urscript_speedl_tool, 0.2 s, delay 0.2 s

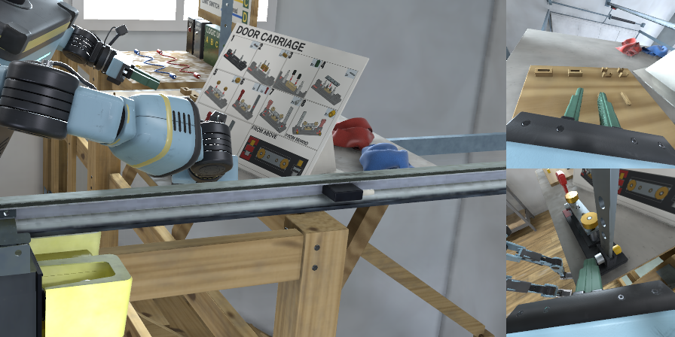R -56 524 1454, -9 61 79, 99 0 11, 0. L -217 491 2136, 91 40 6, 7 -1 -100, 28. Base. Camera 555, 2 31 95, 100 -8 0

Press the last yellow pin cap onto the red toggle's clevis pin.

speedl(in_tool([0.000, 0.000, 0.000, 0.00, 0.00, 0.00]), a=5) # right
rq_move(255) # right
speedl(in_tool([-0.002, 0.006, -0.005, -0.03, -0.01, 0.00]), a=5) # left
rq_move(190) # left
set_base([0.000, 0.000, 0.00])
